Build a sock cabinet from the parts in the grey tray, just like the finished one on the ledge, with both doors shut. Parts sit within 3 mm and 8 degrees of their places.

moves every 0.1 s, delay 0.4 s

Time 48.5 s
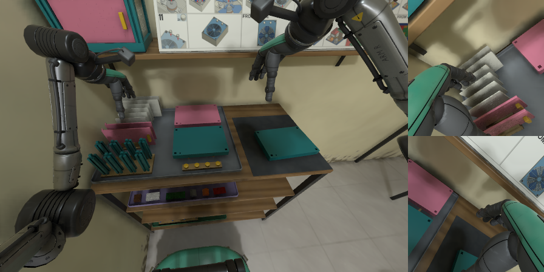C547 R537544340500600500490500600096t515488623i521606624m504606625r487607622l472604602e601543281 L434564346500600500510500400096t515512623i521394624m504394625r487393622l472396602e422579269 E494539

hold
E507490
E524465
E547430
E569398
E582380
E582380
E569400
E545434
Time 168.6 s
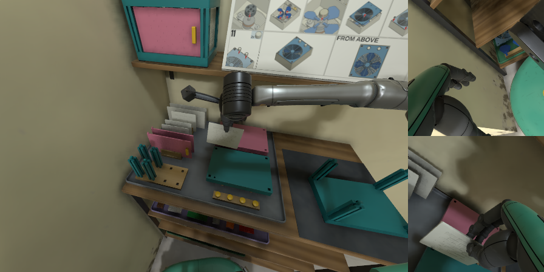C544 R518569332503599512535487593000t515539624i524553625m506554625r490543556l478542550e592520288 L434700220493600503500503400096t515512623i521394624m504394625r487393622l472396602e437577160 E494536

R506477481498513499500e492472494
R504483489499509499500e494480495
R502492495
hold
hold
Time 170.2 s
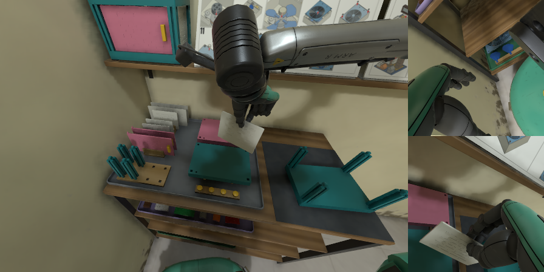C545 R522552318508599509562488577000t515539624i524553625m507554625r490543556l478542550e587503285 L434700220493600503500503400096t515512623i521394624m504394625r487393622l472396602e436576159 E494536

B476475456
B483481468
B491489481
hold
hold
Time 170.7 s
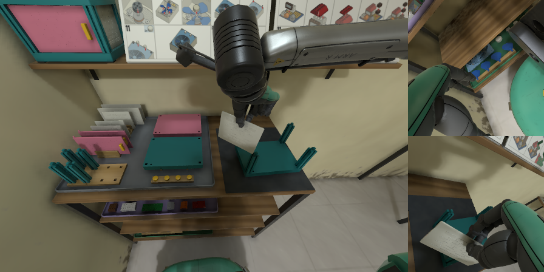C544 R522552318507599509562488577000t515539624i524553625m507554625r490543556l478542550e587503286 L433700221493600503500503400096t515512623i521394624m504394625r487393622l472396602e436577160 E494536

hold
hold
hold
hold
hold
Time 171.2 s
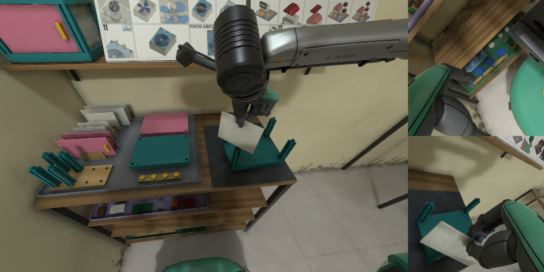C544 R522552318508599509562488577000t515539624i524553625m507554625r490543556l478542550e588503285 L434700220494600503500503400096t515512623i521394624m504394625r487393622l472396602e437577159 E494536

hold
hold
hold
R500500501500502500500
R500500503500505500500e495493500
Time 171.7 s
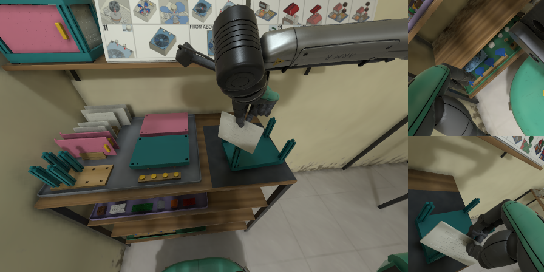C544 R522552318508599509562488577000t515539624i524553625m507554625r490543556l478542550e588503285 L434700220493600503500503400096t515512623i521394624m504394625r487393622l472396602e437577159 E494536

R500501507499510500500e490488500
R500501510499514500500e485485500
R501502511499516500500e483486501
R501501512500517500500e482486501
R501501512500518500500e480486501
R501502512499518500500e479487502
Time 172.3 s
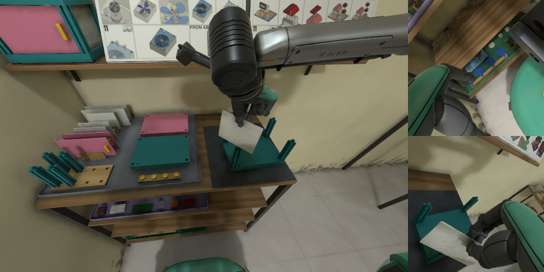C544 R522553320508599507571489569000t515539624i524553625m507554625r490543556l478542550e583499286 L434700220493600503500503400096t515512623i521394624m504394625r487393622l472396602e437576159 E494536

R501501512499517500500e480488501
R500501512499517500500e479489501
R501503512499517500500e478492501
R501501513500517500500e478492500
R501502513500516500500e479493500
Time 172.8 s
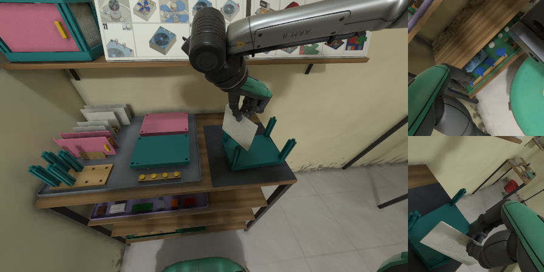C544 R523554326510599504588489546000t515539624i524553625m507554625r490543556l478542550e574492286 L434700221493600503500503400096t515512623i521394624m504394625r487393622l472396602e437577160 E494536

R501503513500513500500e480494501
R502504514500509500500e483495501
R502506514500505500500e488500503
R502506512e493504503
R501504508
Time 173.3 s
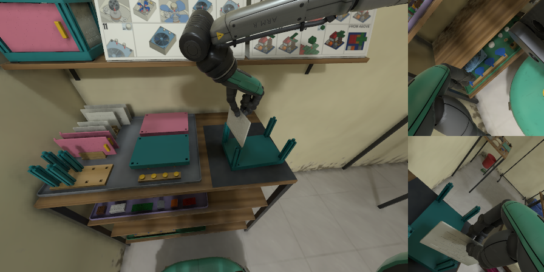C544 R524555333511599499598490517000t515539624i524553625m507554625r490543556l478542550e563488286 L434700220493600503500503400096t515512623i521394624m504394625r487393622l472396602e437576159 E494536

R500502504
hold
R500500499
hold
hold
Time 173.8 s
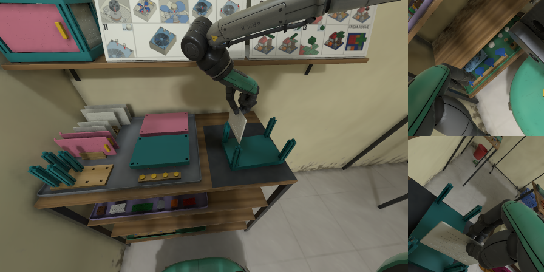C545 R524557337511599498599490512000t515539624i524553625m507554625r490543556l478542550e560489287 L434699220493600503500503400096t515512623i521394624m504394625r487393622l472396602e437576159 E494536

R500501500
R500502499
R500503499499501500500
R500504499
R500505500500500500500
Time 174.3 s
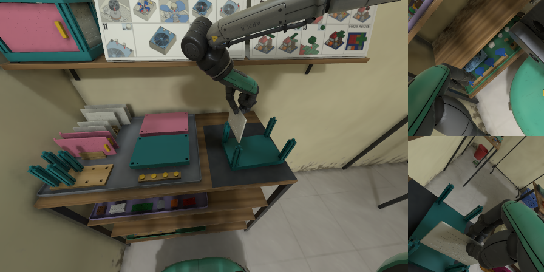C545 R524557338511599499599490512000t515539624i524553625m507554625r490543556l478542550e560489287 L434699220493600503500503400096t515512623i521394624m504394625r487393622l472396602e437576159 E494536

R500505500
R500504500
R500504499
R500504499t504513496m499493497
R501504500
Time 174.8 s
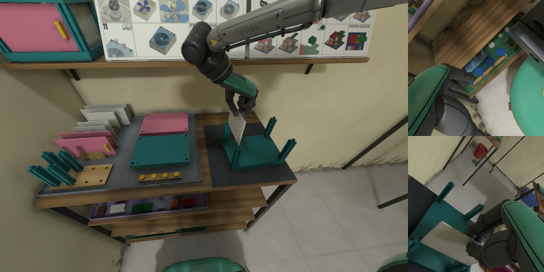C545 R524560337511599498599490512000t515539624i524553625m507554625r490543556l478542550e560490288 L434699220493600503500503400096t515512623i521394624m504394625r487393622l472396602e437576159 E494536

R501504500
R500505500
R500505500
R500504500
R500504500
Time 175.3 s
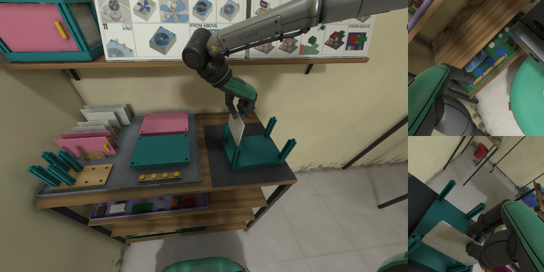C545 R524562337511599498599490512000t516539624i524553625m506553625r490543556l478542550e560491289 L434699220493600503500503400096t515512623i521394624m504394625r487393622l472396602e437576159 E494536

R500504500
hold
hold
hold
R500500500
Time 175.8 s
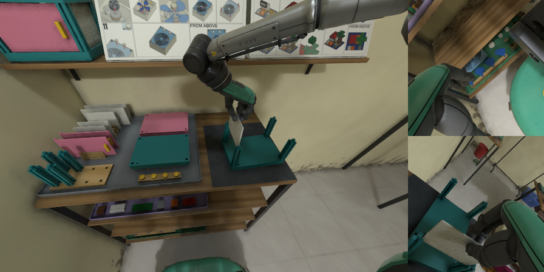C545 R524565337511599498599490512000t516539624i524553625m506553625r490543556l478542550e559492289 L434699220493600503500503400096t515512623i521394624m504394625r487393622l472396602e437576159 E494536

R500500501499498501500
R500501501499497502500t502514495i498492497
R501502501499497502500
R500503500
R500504500
R500505500
R500506500
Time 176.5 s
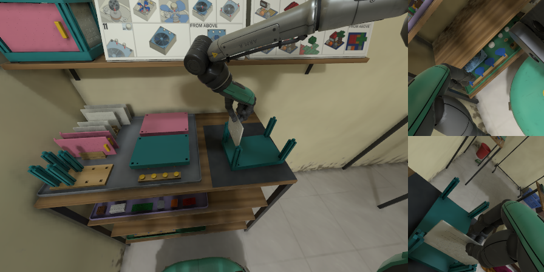C545 R524565338509600497598492515000t516539624i524553625m506553625r490543556l478542550e561492289 L434699220493600503500503400096t515512623i521394624m504394625r487393622l472396602e437576159 E494536

R500506500
R500505500
R500505500
R500505500
R500506500
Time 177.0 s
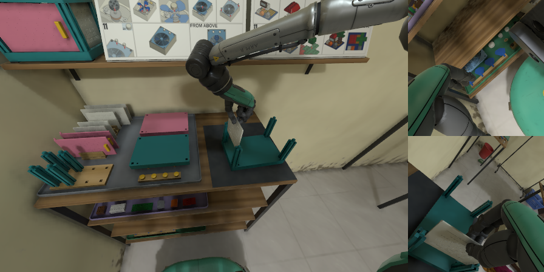C545 R524568338508600497598492516000t516539624i524553625m506553625r490543556l478542550e561493290 L434699220493600503500503400096t515512623i521394624m504394625r487393622l472396602e437576159 E494536

R500506500
R500506500
R500505499
R500505499
R500505500
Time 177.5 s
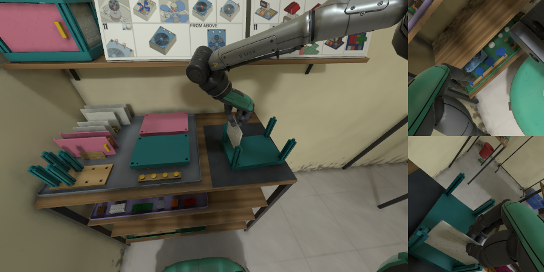C545 R524571338509600497598492516000t516539624i524553625m506553625r490543556l478542550e560495291 L434699220493600503500503400096t515512623i521394624m504394625r487393622l472396602e437576159 E494536

R500506500
R500506500
R500506500
R500506500
R500506500
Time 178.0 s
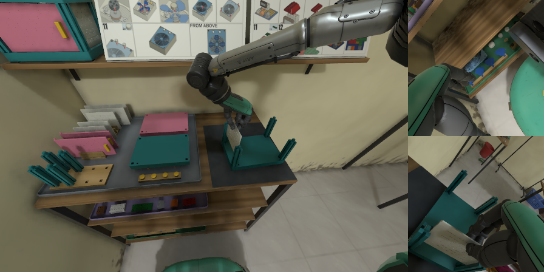C545 R524574338509600497598492516000t516539624i524553625m506553625r490543556l478542550e560496292 L434699220493600503500503400096t515512623i521394624m504394625r487393622l472396602e437576159 E494536

R500505500
R500505500
R500506499
R500506499
R500505500
